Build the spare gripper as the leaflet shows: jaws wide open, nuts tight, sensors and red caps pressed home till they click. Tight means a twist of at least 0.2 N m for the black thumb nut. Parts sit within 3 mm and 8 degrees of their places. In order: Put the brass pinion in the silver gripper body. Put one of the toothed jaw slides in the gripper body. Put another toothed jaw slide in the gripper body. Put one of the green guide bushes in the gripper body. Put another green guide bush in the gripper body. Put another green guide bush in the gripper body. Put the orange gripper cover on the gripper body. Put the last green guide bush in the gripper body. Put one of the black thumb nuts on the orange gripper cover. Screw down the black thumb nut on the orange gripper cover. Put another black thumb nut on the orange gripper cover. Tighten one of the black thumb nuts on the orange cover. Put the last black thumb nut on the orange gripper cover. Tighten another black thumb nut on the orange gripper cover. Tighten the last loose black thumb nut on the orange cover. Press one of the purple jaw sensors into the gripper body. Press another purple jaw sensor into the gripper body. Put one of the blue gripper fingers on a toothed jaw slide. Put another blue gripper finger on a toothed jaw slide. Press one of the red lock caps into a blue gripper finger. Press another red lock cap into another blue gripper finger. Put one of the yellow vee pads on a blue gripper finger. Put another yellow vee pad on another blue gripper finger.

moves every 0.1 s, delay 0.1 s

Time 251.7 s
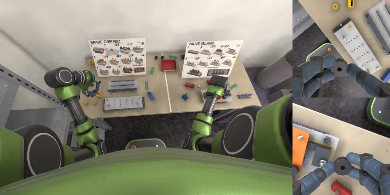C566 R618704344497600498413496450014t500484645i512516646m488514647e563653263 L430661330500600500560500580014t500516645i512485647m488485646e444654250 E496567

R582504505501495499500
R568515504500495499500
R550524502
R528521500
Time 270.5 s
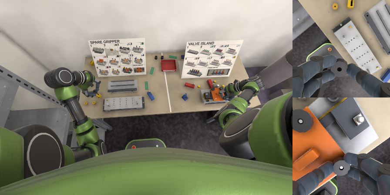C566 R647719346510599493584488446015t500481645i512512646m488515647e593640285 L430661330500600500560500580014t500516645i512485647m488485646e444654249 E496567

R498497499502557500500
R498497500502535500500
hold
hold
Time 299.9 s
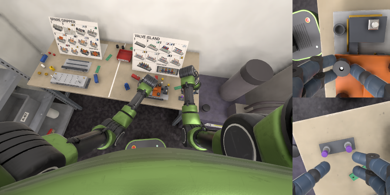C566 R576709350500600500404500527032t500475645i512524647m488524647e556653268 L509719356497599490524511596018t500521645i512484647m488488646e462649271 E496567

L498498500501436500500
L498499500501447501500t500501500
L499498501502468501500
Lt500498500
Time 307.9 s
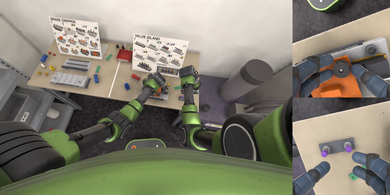C566 R576709350500600500404500527032t500475645i512524647m488524647e556653269 L509718355510599495413511547025t500522645i512480647m488481646e470644280 E496567

L499499498500434500500m500498500
L499499497500434500500
L499498498499433500500
L499499497499433500500
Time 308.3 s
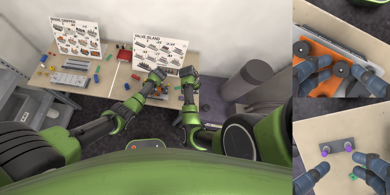C566 R576709350500600500404500527032t500475645i512524647m488524647e556653268 L509719355510599505409511461027t500523645i512478647m488478647e475637289 E496567

L499499498499433500500
L500499498500434500500
L500498498500434500500
L500499498500434499500
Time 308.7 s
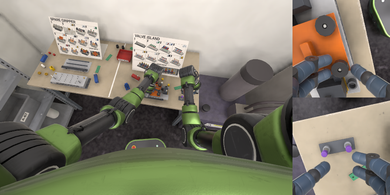C566 R576709350500600500404500527032t500475645i512524647m488524647e556653268 L509718355504599510456511411027t500523645i512478647m488478647e474636293 E496567

L500499498500433499500
L500499499500433499500
L500499499499433499500
L500499500500433499500
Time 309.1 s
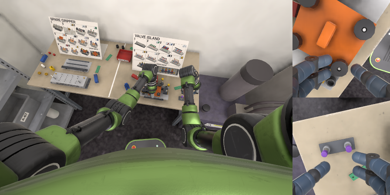C566 R576709350500600500404500527032t500475645i512524647m488524647e556653268 L510718355495599510534511407027t500523645i512478647m488478647e469639290 E496567

L500500500500434499500
L500500499500434499500
L500499500501434499500
L499499500501434499500t500499500i500502500m500502500
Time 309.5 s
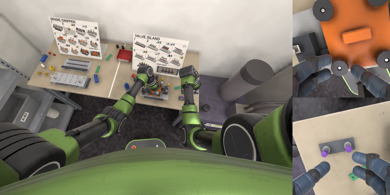C566 R576709350500600500404500527032t500475645i512524647m488524647e557653268 L510718355490599503591511460027t500523645i512478647m488478647e464644283 E496567

L500499500501451499500t500496500i500505500m500505500
L500500499501477499500i500505500
L500500498501507500500t500496500i500505500m500505500
L499501498501531500500t500496500i500501500m500505500
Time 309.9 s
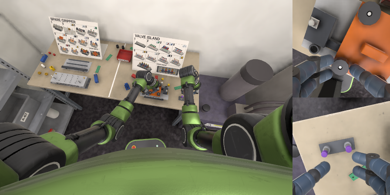C566 R576709350500600500404500527032t500475645i512524647m488524647e557653269 L510718356490599498598510519020t500520645i512482647m488482647e461647277 E496567

L499500498500547500500t500501500m500505500
L499500498500556500500m500505500
L499499498499560500500t500498499i500504499m500501499
L499499498499562500500t500490497i500508497m500505497
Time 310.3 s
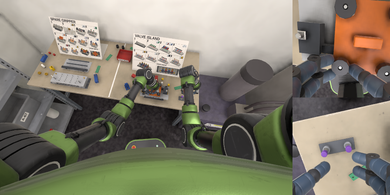C566 R576709350500600500404500527032t500475645i512524647m488524647e557653269 L510719355490599503596511474019t500520645i512481647m488486647e463645281 E496567

L499498498499562500500t500484494i500513495m500509495
L500498498499562500500t500483493i500515495m500512495
L499498499499562500500
L500497499499562500500i500515495
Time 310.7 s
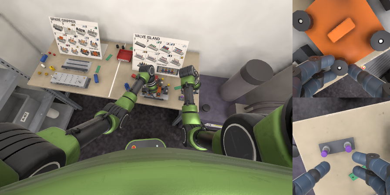C566 R576709350500600500404500527032t500475645i512524647m488524647e557653268 L509719355494599509553511416015t500517644i512482647m488487646e467640288 E496567

L500497499499562500500
L500497499500562500500
L500497499500562501500
L500497498500562501500
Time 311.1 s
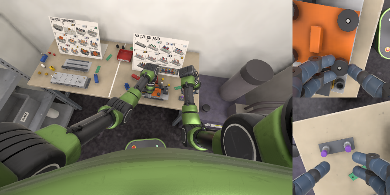C566 R577709350500600500404500527032t500475645i512524647m488524647e557653268 L509719355502599510482511402014t500516644i512483647m488487646e472636293 E496567

L501497498500562501500
L501498498500562501500
L501497497500548501500
L501497497
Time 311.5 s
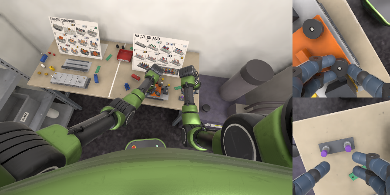C567 R577709350500600500404500527032t500475645i512524647m488524647e557653268 L509719355509599506421511440014t500516644i512483647m488487646e475636290 E496567

L501498496500511501500
hold
hold
L501498497500519500500
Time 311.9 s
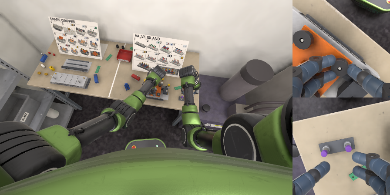C567 R576709350500600500404500527032t500475645i512524647m488524647e557653267 L508719355509599504408510461014t500516644i512484647m488487646e475637289 E496567

L501498497500539500500t500478489i500520491m500518492
L501498497500553500500t500473486i500523489m500522490
L501498497500557500500t500472485i500524489m500522489
L501498497500558500500i500523489
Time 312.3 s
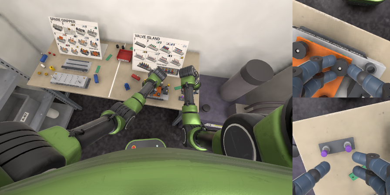C567 R577709350500600500404500527032t500475645i512524647m488524647e557653267 L509719355511599499401511504013t500516644i512485646m488488646e473641284 E496567

L500497497501558500500
L500497497501558500500
L500498497501558500500
L500498497501558500500
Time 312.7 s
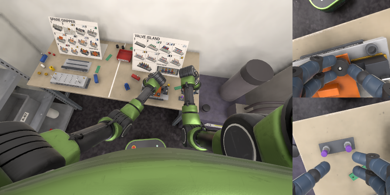C567 R576709350500600500404500527032t500475645i512524647m488524647e556653267 L509719355509599493421511560013t500516644i512485646m488488646e470644278 E496567

L500498497501555500500
L500497497501539500500
L499497497501521500500
hold
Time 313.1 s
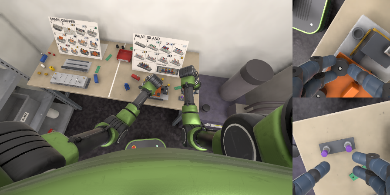C567 R576709350500600500404500527032t500475645i512524647m488524647e556653268 L509719356503599490471510595013t500517644i512485646m488488646e465647273 E496567

hold
hold
L499498497500515499500
L499498497500529499500
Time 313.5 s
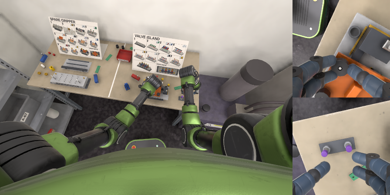C567 R576709350500600500404500527032t500475645i512524647m488524647e556653268 L509719356502600490477510597013t500517644i512485646m488488646e465648272 E496567

L499498497500540500500
L499498497500541500500
L498498497500529500500i500524488m500518491
Li500526487m500513493
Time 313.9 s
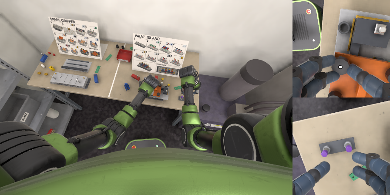C566 R576709350500600500404500527032t500475645i512524647m488524647e556653268 L510719356498599490521511597010t500516644i512483647m488494644e462649271 E496567

Lm500510495
L495498499500502500500
hold
hold
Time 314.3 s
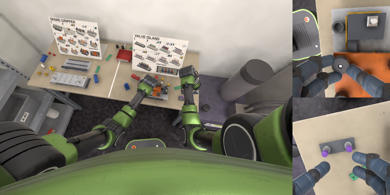C566 R576709350500600500404500527032t500475645i512524647m488524647e556653268 L510719356497599490528510595010t500516644i512483647m488495643e462649271 E496567

L495498499500501500500t500479490i500521491m500507497
L495498499500499500500t500493497i500508497m500502499
L495497499500482500500t500501500i500499500m500499500
L494497499500462500500t500502500i500498500m500498500
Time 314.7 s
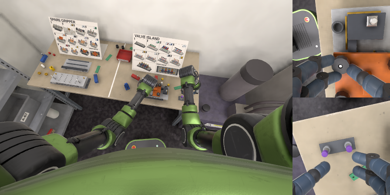C566 R576709350500600500404500527032t500475645i512524647m488524647e556653268 L510719356498599490527510596011t500517644i512482647m488494644e461649271 E496567

L494497499500448500500t500502500i500497500m500497500
L494498499500442501500t500502500i500496500m500497500
L495499499501441501500m500498499
L496499499501445501500t500502501i500505500m500497502
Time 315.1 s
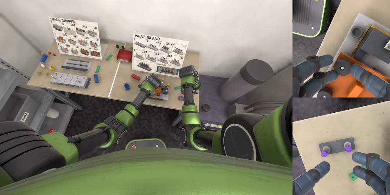C566 R576709350500600500404500527032t500475645i512524647m488524647e556653268 L509718355504599489469512594021t500522645i512479647m488488645e464648273 E496567

L497500499501464501500i500505500m500497502
L498500500500487501500i500505500m500498501
L499500500500510501500i500506500
L500499500500524500500i500505500
